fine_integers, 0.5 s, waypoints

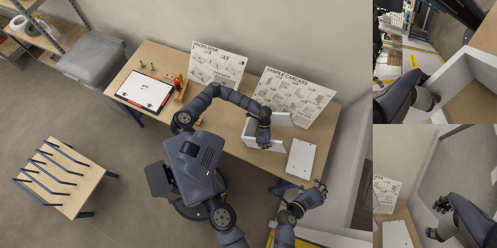R 498 -261 312, 60 31 -74, 78 -3 62, 49, tips 15 15 124, 21 79 126, 4 79 125, -13 80 121, -28 82 110. L 491 20 139, 36 -35 -86, 79 61 8, 9, tips 15 -34 124, 20 -59 125, 3 -57 126, -12 -56 122, -28 -54 110. Base. Camera 39 -175 1282, 5 41 -91, 92 -37 -11
49840,-26142,31207,18386,19993,9844,4939,1493,1479,12436,2080,7933,12583,410,7903,12520,-1268,7966,12141,-2778,8164,10967,49095,2007,13856,11823,23503,-2101,901,1529,-3443,12384,1974,-5945,12501,259,-5744,12578,-1248,-5566,12163,-2767,-5434,10976,0,0,0

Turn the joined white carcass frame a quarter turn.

49793,-26145,31217,18387,19985,9833,4975,1480,1490,12436,2084,7937,12581,413,7838,12484,-1266,7970,12137,-2785,8179,10965,45098,5957,15445,10118,20272,-3425,0,2148,-7870,9706,1994,-3353,11275,482,-4101,11754,-1145,-4807,11816,-2745,-5389,10962,3,1,-2
